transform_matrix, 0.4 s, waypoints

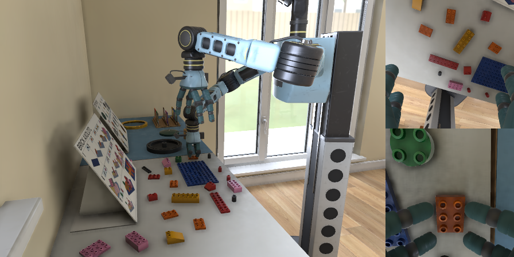R 473 -99 7, 0 0 -100, 22 -98 0, 28, tips 19 -22 109, 19 22 109, -19 22 109, -19 -22 109. L 422 342 319, 0 0 -100, 62 -78 0, 112, tips 19 66 131, 19 -66 131, -19 -66 131, -19 66 131. Base. Camera 336 1191 511, 10 -96 -27, -99 -10 -1
right matrix: 0.975 0.220 0.001 0.473 0.220 -0.975 0.001 -0.099 0.001 0.000 -1.000 0.007; gripper: 0.028; thumb: 0.019 -0.022 0.109; index: 0.019 0.022 0.109; middle: -0.019 0.022 0.109; ring: -0.019 -0.022 0.109
left matrix: 0.783 0.621 0.004 0.422 0.621 -0.783 0.002 0.342 0.004 0.001 -1.000 0.319; gripper: 0.112; thumb: 0.019 0.066 0.131; index: 0.019 -0.066 0.131; middle: -0.019 -0.066 0.131; ring: -0.019 0.066 0.131
base: 0.000 0.000 0.000

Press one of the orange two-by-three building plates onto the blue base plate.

right matrix: 0.975 0.220 0.004 0.473 0.220 -0.975 0.001 -0.099 0.004 0.000 -1.000 -0.001; gripper: 0.013; thumb: 0.019 -0.014 0.109; index: 0.019 0.014 0.109; middle: -0.019 0.014 0.109; ring: -0.019 -0.014 0.109
left matrix: 0.783 0.621 0.003 0.422 0.621 -0.783 0.003 0.342 0.004 0.000 -1.000 0.319
